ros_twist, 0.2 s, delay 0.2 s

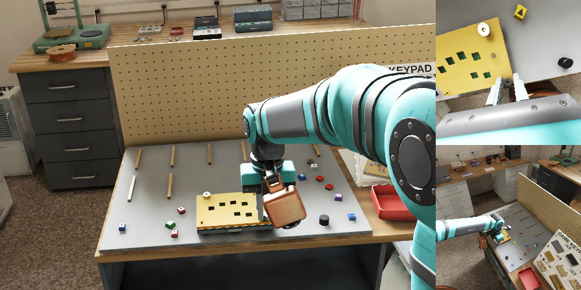R 667 -113 787, 0 0 -100, -40 -92 0, 22. Base. Camera -30 287 1412, 81 -34 -49, -42 -91 -6

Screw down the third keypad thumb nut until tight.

twist: {linear: {x: 0.000, y: -0.002, z: 0.000}, angular: {x: 0.00, y: 0.00, z: 0.00}}
gripper: {position: 0.013}
cmd_vel: {linear: {x: 0.000, y: 0.000}, angular: {z: 0.00}}
